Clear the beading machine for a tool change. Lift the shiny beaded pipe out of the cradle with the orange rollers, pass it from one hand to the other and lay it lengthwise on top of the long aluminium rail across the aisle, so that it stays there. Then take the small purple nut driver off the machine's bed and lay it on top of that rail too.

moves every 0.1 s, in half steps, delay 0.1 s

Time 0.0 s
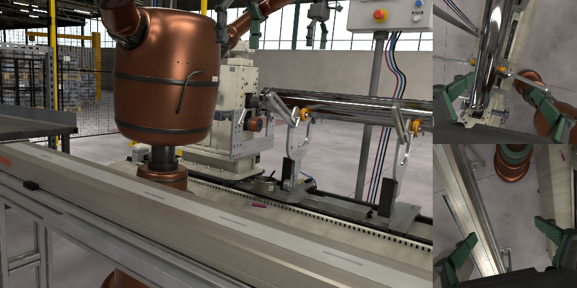C512 R513486489500600500561500579138e439457463 L609470667500600500439500421138e544430723

hold
R500500500500502500500 L506506500
R501500498501506498500e490492499 L517516502
R505502497503514497500e482482500 L536532502
R507502495505520494500e473476501 L551548502
R508502494507528492500e470476501 L568564501
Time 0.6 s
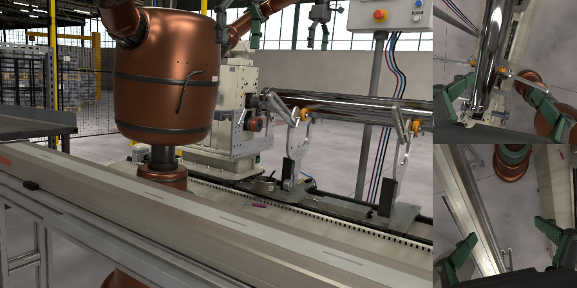C512 R514486489501600501564499577138e438456463 L612473667500600500439500421138e546431722

R511502494508532491500e467476501 L580574503
R511502494509536489500e466472502 L588580502
R511504494509536489500e467482501 L588584502
R512502492511538491500e472492499 L591584502
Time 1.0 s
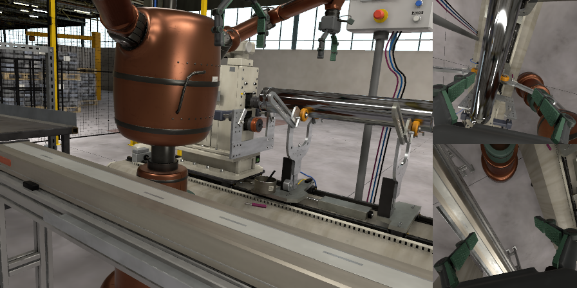C512 R515487488506600504576493564138e433451463 L625485667499600500439499421138e556439720

R512504492511536491500e477500499 L589584501
R511504491511534494500 L584580501
R508504494508528494500 L574570500
R507502495507522495500 L558552503
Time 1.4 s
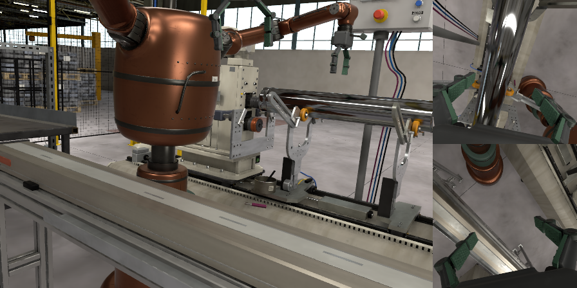C512 R518488486513599508589485543138e428451463 L642501667499600500439499421138e569455713

R503500497504516495500 L543538503
R501500498504510495500 L526522501
hold
hold
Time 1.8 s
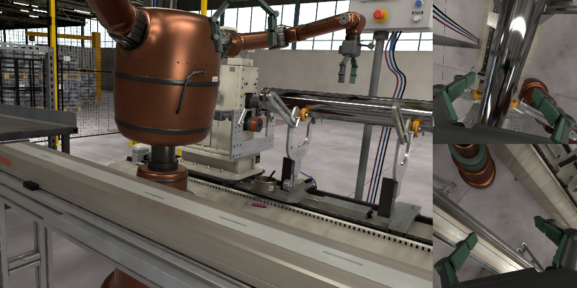C512 R519488486516598509592481534138e427451463 L649507667499600500439499421138e572459710

R500500500500500500500
hold
hold
L500510500
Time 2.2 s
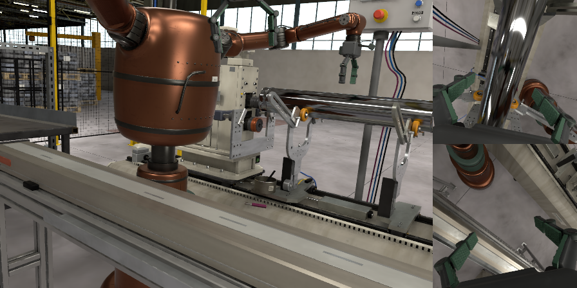C512 R519488486517598510592481533138e427451463 L649508667500600500439500421138e572459710

L500524500
L499548502
L499572502
L497588500
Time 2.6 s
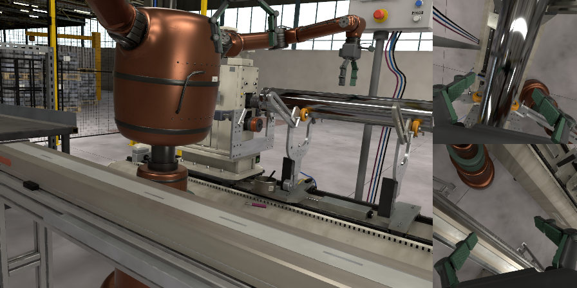C512 R519488486517598510592481533138e427451463 L649511667500600500439500421138e572460710

L498596499
L498592499
L500582500
L502566501
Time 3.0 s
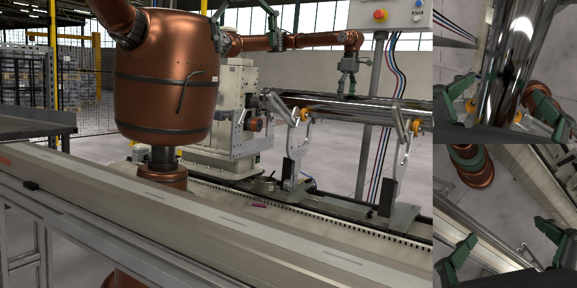C512 R519488486517598510592481534138e427451463 L649527667499600500439500421138e572464712

L500550500
L500534500
hold
L499504502
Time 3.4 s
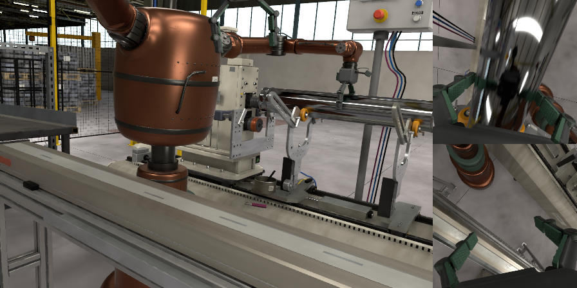C512 R519488486517598510592481534138e427451463 L649537667500600500439500421138e572467712

hold
L497498500500500500466
hold
hold
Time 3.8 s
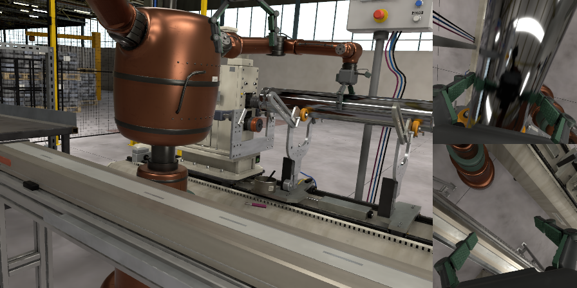C512 R519488486517598510592481534138e427451463 L649538667500600500439500421138e572467712

hold
hold
hold
L500496500
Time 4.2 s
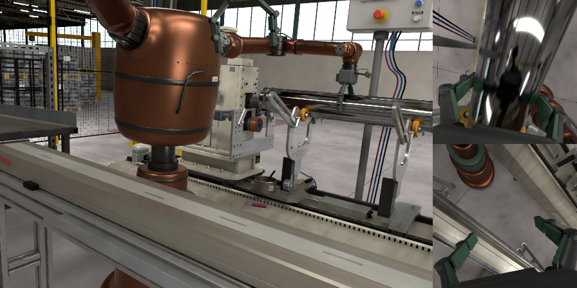C512 R519488486517598510592481534138e427451463 L649538667500600500439500421126e572467712

L500482500
L501464498
L501438498
R496498499 L503414497
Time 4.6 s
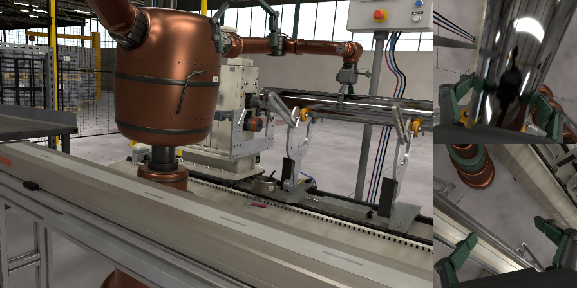C512 R519488486517598510592481534138e427451463 L649535667499600500439500421126e572466712

L504398493
L505402494
L505418494
L504442495
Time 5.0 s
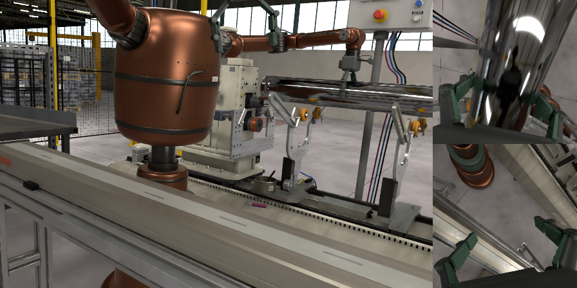C512 R519488486517598510592481534138e427451463 L650520666499600500439500421126e573463710

hold
L500480497
hold
hold
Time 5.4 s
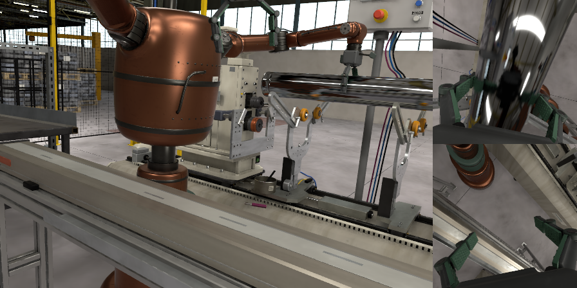C512 R519488486517598510592481534138e427451463 L651517666500600500439500421126e573463710

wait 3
L496488499
L496486499
hold
hold
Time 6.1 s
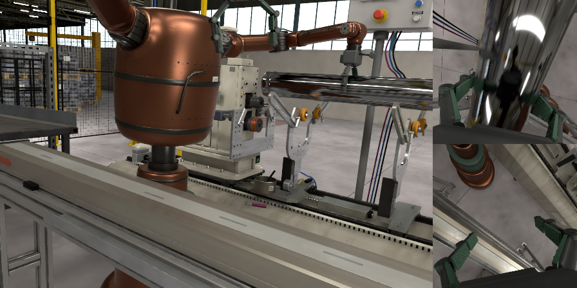C512 R519488486517598510592481534138e427451463 L651517666500600500439500421126e573463710

hold
L494488498500498500500
R498500499503506500500 L488484487496496502500e496486502
R501500496504512498500 L476478469492492503500
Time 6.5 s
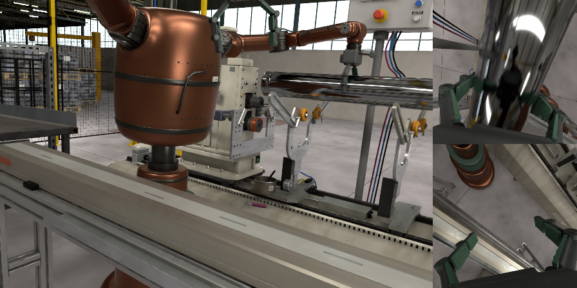C512 R519488486517598510592481533138e427451463 L651517665500600500439500420126e573463710

R504502493510522495500 L462466446486488504500
R507504492512530495500 L448458426481484507500
R509504492517538493500 L437450408477484509500
R511504491517542493500 L430444397474486512500
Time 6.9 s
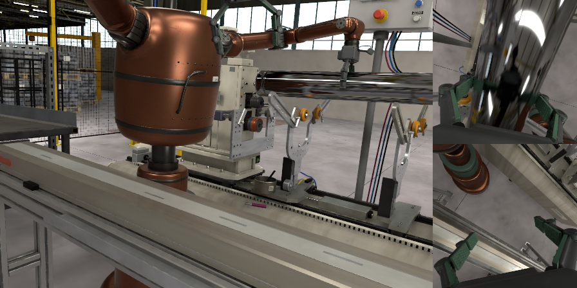C512 R520489485520597513595478519138e425452463 L644512656498600491447491415126e572459711

R512504489519544493500 L428442393474488512500
R512502489519544493500 L427440392474490512500
R512502489521544494500 L430440389475494513500
R512504489521542494500 L431442387477498512500
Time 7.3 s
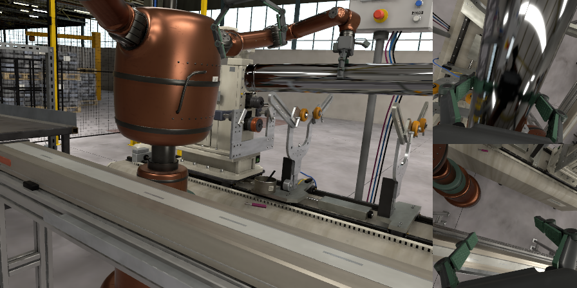C512 R523489483529594518596473487138e421454463 L630503636492596474458473413126e570456712

R513504491524542494500 L433446384477502512500
R515504489524542494500 L438450383478504510500
R512502489524542494500 L440452380480508511500
R511502491525540495500 L443456377481512513500
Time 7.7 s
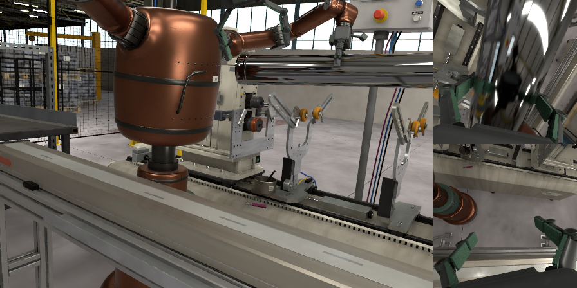C512 R526490481536591522589474463138e419455463 L621497618487592464460462417126e573458709

R513504491527540497500 L447462372483514514500e552534431
R513504491527540497500 L451470370484514515500
R512504489527540499500 L457476370485518514500
R511504491528538498500 L459482370485520511500
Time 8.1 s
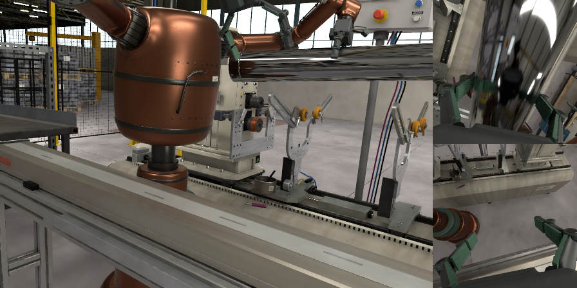C512 R528491480543586526576480439138e416457463 L612492597477587456457451424126e581464699

R513504491530536499500 L462490369487520509500
R513504491530536499500e483506501 L463494368487520509500
R513502491530536499500 L463500368489520509500
R511502491531538501500 L465502369489518509500
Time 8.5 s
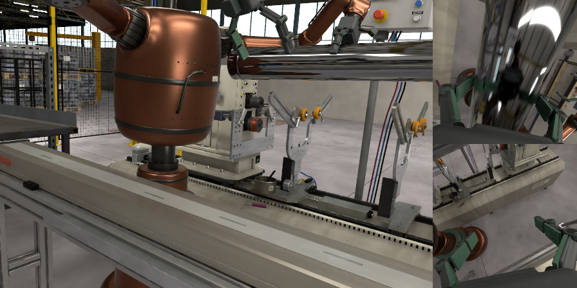C512 R531492478550581530561492421138e413459463 L605491574465582454452442434126e589471680

R513502491531536501500 L467506371489516509500e520524388
R512504492534536500500 L467508371488514508500e512520394
R512502492534534500500 L465512372489512509500e506520392
R512504492534534500500 L464514371491510508500e500518389
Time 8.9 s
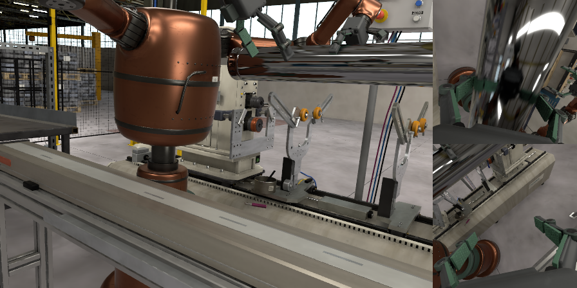C512 R534493476557575534539512409138e410460463 L598494548454576454448435444126e594477654

R513502491534532503500 L464514371491508508500e495518390
R513504491534532503500 L461514371491506508500e489516393
R512502492537530503500 L460514372491504508500e483516398
R512502492537530503500 L455514374491500508500e479514405
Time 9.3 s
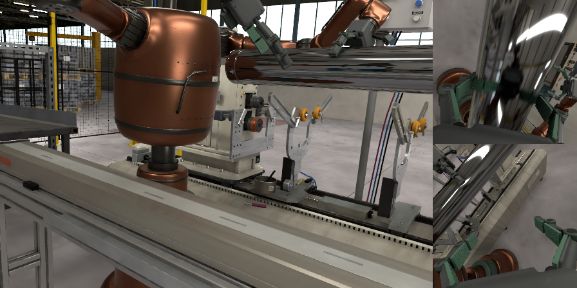C512 R536493474563568538521532408138e409463463 L591498525447571454450430450126e592480634

R512500492537530503500 L454514376491498508500e475512407
R512502492537530503500 L451514376489496506500e472512413
R512502492539528504500 L449514379489494506500e470514416
R512502492539528504500 L444512378489490506500e468514424
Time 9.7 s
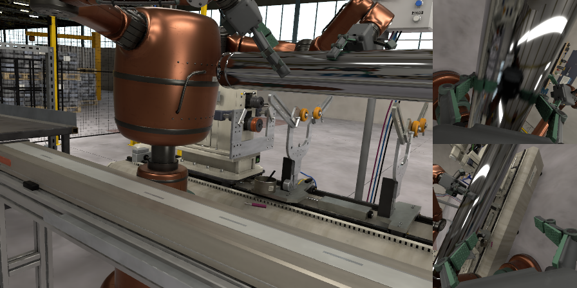C512 R538494472568561540506550414138e408464463 L584502506445567450453425453126e589482622

R512502492540526506500 L439508381489488506500e466514429
R514502493540526506500 L438506385489486506500e466516436
R514502493540524506500 L440504395490486505500e466516444
R514502493540524506500 L447502409490486505500e471514451
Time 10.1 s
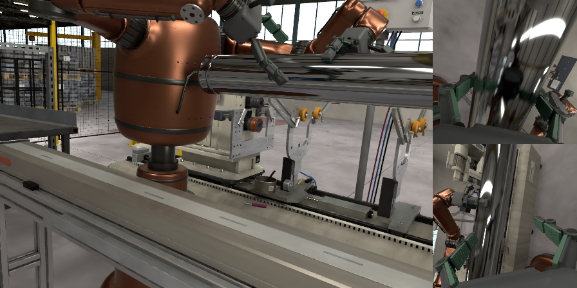C512 R541494471573553543491570429138e408467463 L573505485446561442460421454126e582485608

R512502492542522507500 L458498432492488503500e479510466
R512502492542522507500 L471494454493492502500e484506478
R511502494539518507500 L486490477e491502489
R512500495533516505500 Le495498493
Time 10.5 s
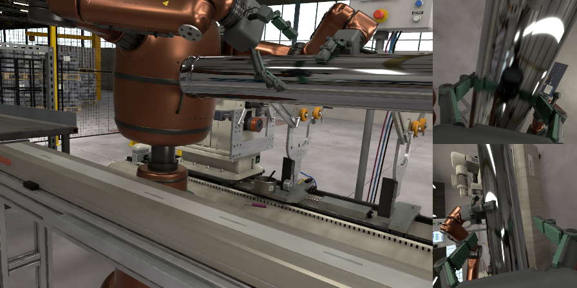C512 R543495469577544546478586454138e408471462 L566506473450558436465419454126e578488601

R508500497526512504500 L499490502499500502500
R506498500519510503500
R502498501
hold
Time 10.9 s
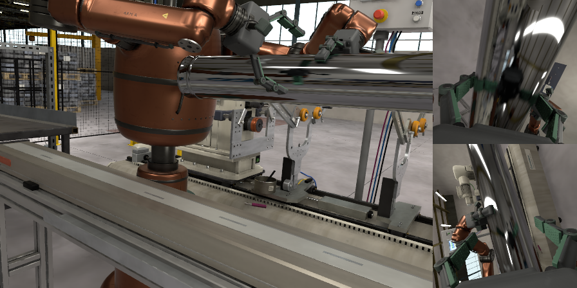C512 R545496468579540547474591467138e408473462 L566506472450557435465418454126e578488601

R499498502
hold
L500492503
hold
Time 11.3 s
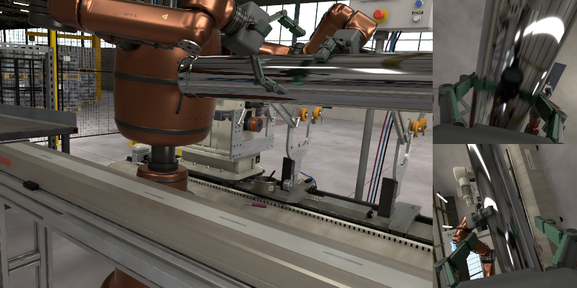C512 R545496467579540546474591467138e408473462 L566506472450557435465418454126e577488600

hold
R499498504 L500492506
R498496506 L502492507
hold
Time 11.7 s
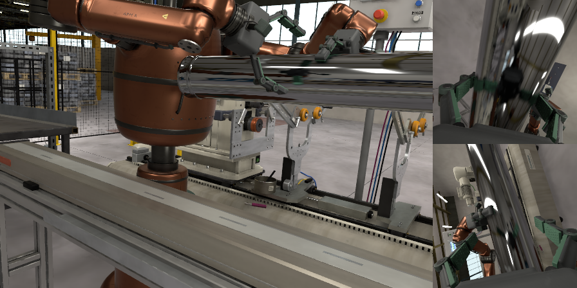C512 R545496468579540546474591467138e408473462 L566506473450557435465418454126e578488601

hold
hold
hold
hold
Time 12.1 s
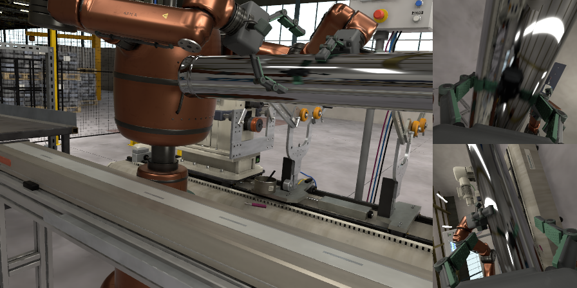C512 R545495468579540546474591467138e408473462 L566506473450557435465418454126e578488601

R509502511
R522508517
R542518528
R555522534
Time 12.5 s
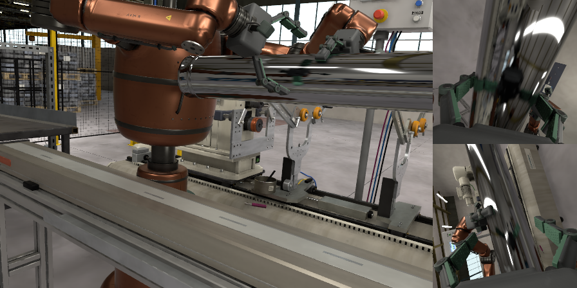C512 R548497470579540546474591467138e411474462 L566506473450557435465418454126e578488601

R564528542
R564530542
R558528540
R549524535
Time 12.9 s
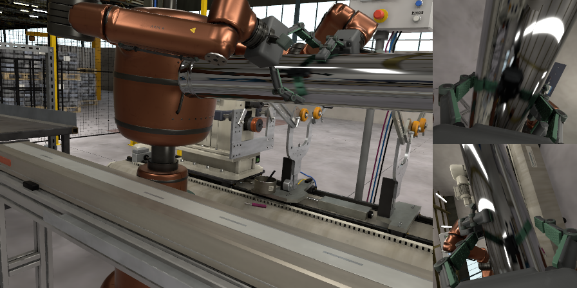C512 R560502476579540547474591467138e421479461 L566506473450557435465418454126e578488601

R539520528
R529512522
R517506514
hold
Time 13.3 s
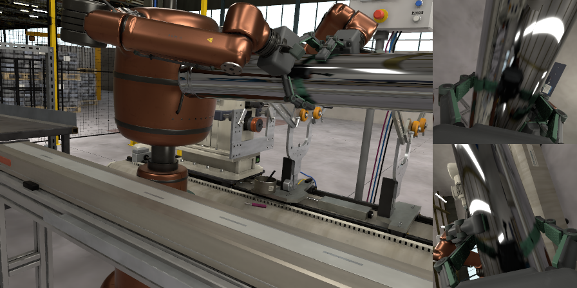C512 R565505480579540547474591467138e426481461 L566506473450557435465418454126e578488601

hold
hold
R499498502502500501466
L499492504
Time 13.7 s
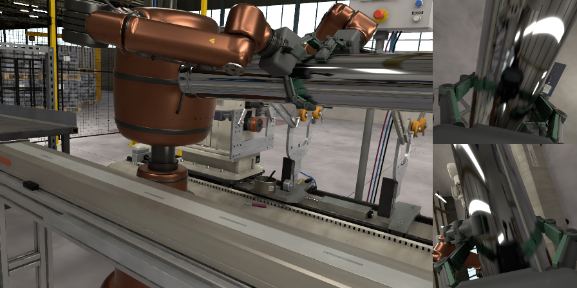C512 R566505480579540546474591467138e426481461 L566506473450557435465418455126e578488601

hold
hold
hold
hold
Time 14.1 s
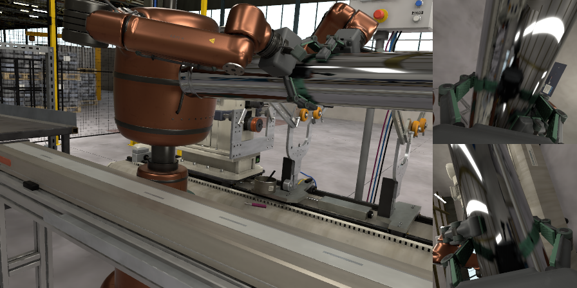C512 R566506480579540547473591467128e427481461 L566506473450558436465418454126e578487601

hold
hold
L499492504500500500500
hold
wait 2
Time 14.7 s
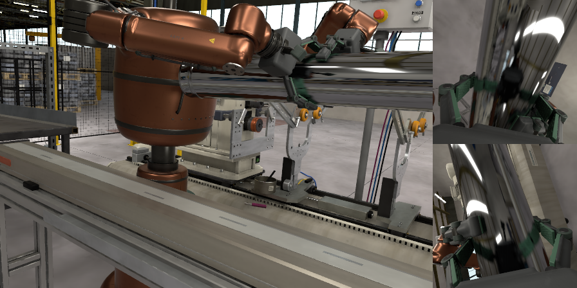C512 R566506480579540547473591467127e427481461 L567506473450558436465418454126e578487601

hold
L499492504
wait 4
L499498502500500500515
hold
hold
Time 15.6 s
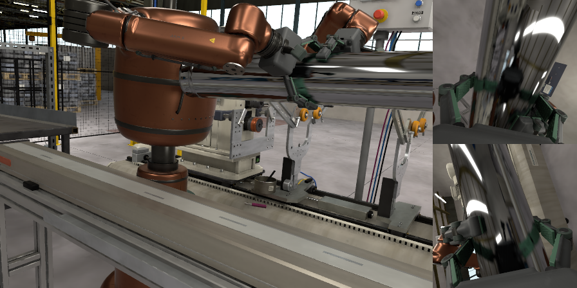C512 R566506480579539547474591468127e427481461 L566505473449557436465418455130e578487601

hold
R494494498497500500500 L502500504
R486504488496500502500
R475516473493500502500
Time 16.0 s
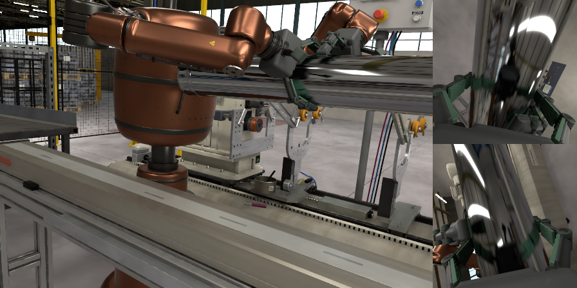C512 R566506480579540547473591468127e426481461 L567505473449557436465418454138e578487601

R464532456492500503500
R456544444489500506500
R451548437489500509500
R451542431488500511500
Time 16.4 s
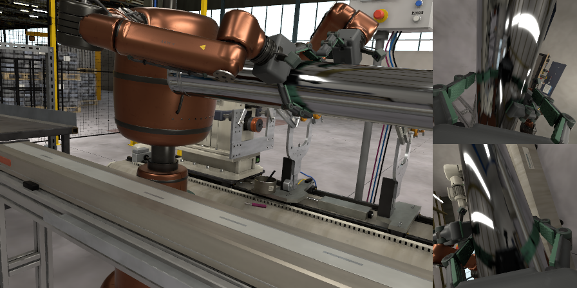C512 R561512474578543545472589464126e423482461 L566506473449557436465418454138e578487601

R449536421487500509500 L499500504
R445534408484502510500
R441532396484502510500
R441530391482502511500
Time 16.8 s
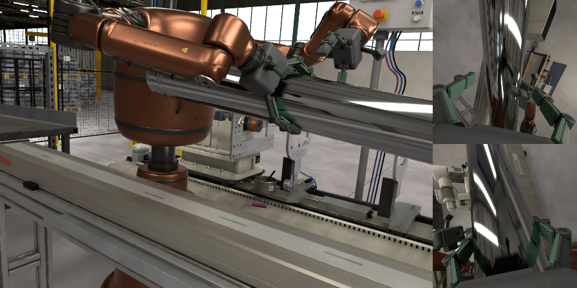C512 R552521461575551543466584458126e420482461 L567505473450558436465418454138e578487601

R441528388482502511500
R441528388481502513500
R439528387481502513500
R439528387481502513500
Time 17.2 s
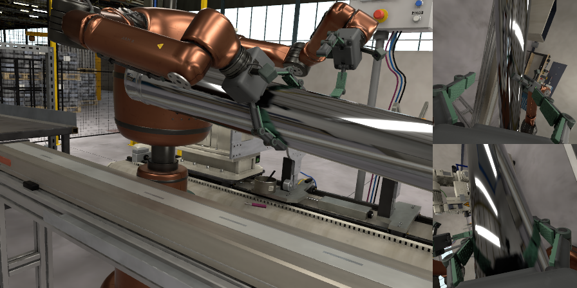C512 R540528439570561537460576449126e420481461 L567506473450558436465418454138e578487601

R442526387480502511500
R442526387480502511500
R442526387481502513500
R444530391480502514500
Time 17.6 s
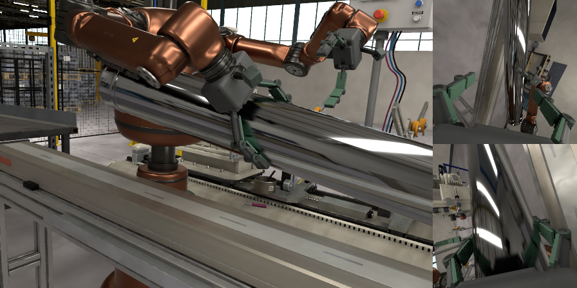C512 R530535419565570531455568441126e426482461 L566506473450558436465418454138e578487601

R449532400476504516500
R459534419473504519500
R472534444470504519500
R482538460471514525500
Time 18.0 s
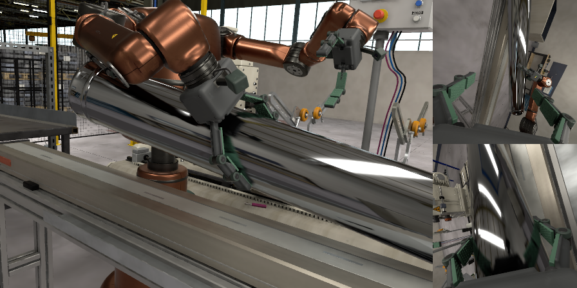C512 R521541404559577525455557431126e436485462 L566506473450558436465418454138e578487601

R487540475469518529500
R489536485471516530500 L499498502
R491530489474516527500e478454494
R492526491479516524500
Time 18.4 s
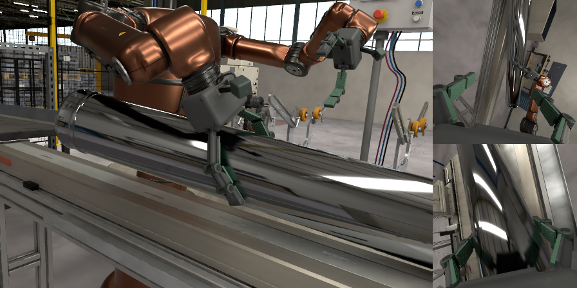C512 R520548401551585511450541424129e432482462 L566506473450558436465418454138e578487601

R498520499487512515500
R499514504492502506500
R499508504496498502500 L499498504
hold
